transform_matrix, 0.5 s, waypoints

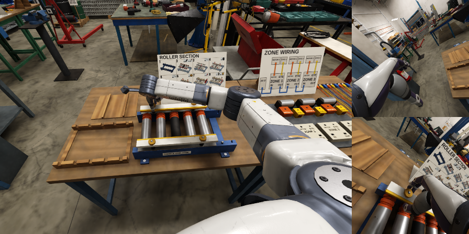R 687 -195 135, 1 0 -100, 90 -43 1, 42, tips 15 20 125, 24 79 126, 6 75 126, -10 40 66, -21 39 59. L 445 394 483, 42 0 -91, -91 0 -42, 96, tips 15 12 123, 21 -106 124, 4 -106 125, -13 -107 122, -28 -104 102. Base. Camera 126 -38 656, 61 -31 -73, -45 -89 0
right matrix: 0.427 0.904 0.013 0.687 0.904 -0.427 -0.005 -0.195 0.001 0.014 -1.000 0.135; gripper: 0.042; thumb: 0.015 0.020 0.125; index: 0.024 0.079 0.126; middle: 0.006 0.075 0.126; ring: -0.010 0.040 0.066; little: -0.021 0.039 0.059
left matrix: -0.002 -0.908 0.420 0.445 -1.000 0.002 0.000 0.394 0.000 -0.420 -0.908 0.483; gripper: 0.096; thumb: 0.015 0.012 0.123; index: 0.021 -0.106 0.124; middle: 0.004 -0.106 0.125; ring: -0.013 -0.107 0.122; little: -0.028 -0.104 0.102
base: 0.000 0.000 0.000

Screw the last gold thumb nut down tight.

right matrix: 0.582 0.813 0.003 0.680 0.813 -0.582 0.003 -0.186 0.004 0.001 -1.000 0.133; gripper: 0.024; thumb: 0.015 0.020 0.124; index: 0.021 0.050 0.119; middle: 0.005 0.062 0.121
left matrix: -0.002 -0.905 0.425 0.445 -1.000 0.002 0.000 0.394 -0.001 -0.425 -0.905 0.483
